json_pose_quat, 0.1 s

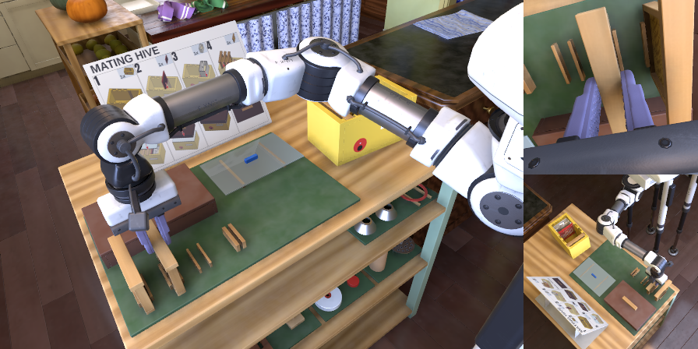R 512 494 110, 0 0 -100, -12 99 0, 21. Base. Camera 39 479 594, 71 -29 -64, -45 -89 -9
{"arm": {"position": [0.512, 0.494, 0.110], "rotation": [0.001, -0.060, 0.998, 0.000], "gripper": 0.021}, "base": [0.000, 0.000, 0.000]}

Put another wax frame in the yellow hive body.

{"arm": {"position": [0.512, 0.494, 0.117], "rotation": [0.000, -0.059, 0.998, 0.000], "gripper": 0.000}}
